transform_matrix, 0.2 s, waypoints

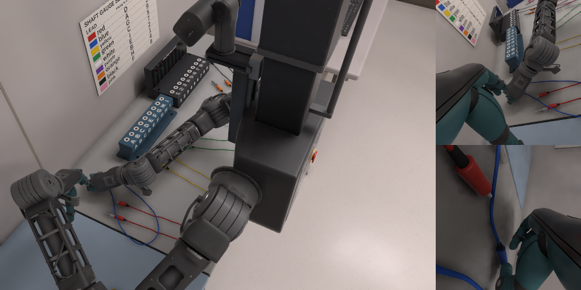R 560 96 10, 68 -41 -61, 52 86 0, 14, tips 17 27 107, 17 67 108, 6 43 74, -10 40 66. L 444 287 226, 0 0 -100, -34 94 0, 96, tips 15 12 123, 21 -106 124, 4 -106 125, -13 -107 122. Base. Camera -126 666 1148, 26 -60 -76, -90 -43 3
right matrix: -0.523 0.516 0.679 0.560 0.319 0.857 -0.405 0.096 -0.791 0.004 -0.612 0.010; gripper: 0.014; thumb: 0.017 0.027 0.107; index: 0.017 0.067 0.108; middle: 0.006 0.043 0.074; ring: -0.010 0.040 0.066
left matrix: -0.939 -0.345 0.000 0.444 -0.345 0.939 0.002 0.287 -0.001 0.002 -1.000 0.226; gripper: 0.096; thumb: 0.015 0.012 0.123; index: 0.021 -0.106 0.124; middle: 0.004 -0.106 0.125; ring: -0.013 -0.107 0.122
base: 0.000 0.000 0.000

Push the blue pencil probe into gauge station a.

right matrix: -0.523 0.515 0.679 0.561 0.318 0.857 -0.405 0.096 -0.791 0.004 -0.612 0.001; thumb: 0.017 0.027 0.106; index: 0.017 0.066 0.108; middle: 0.006 0.043 0.073; ring: -0.010 0.040 0.065
left matrix: -0.939 -0.345 0.000 0.444 -0.345 0.939 0.003 0.287 -0.001 0.002 -1.000 0.225
